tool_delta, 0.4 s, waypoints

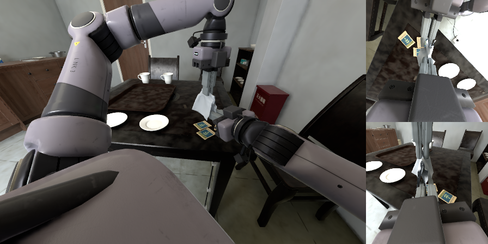R 103 208 364, -34 20 92, 90 -21 38, 9. L 80 138 392, 0 100 0, -92 1 -39, 2. Camera 1080, 0 55 84, 100 0 0

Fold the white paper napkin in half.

R490500499500500500501 L499500499500500500501
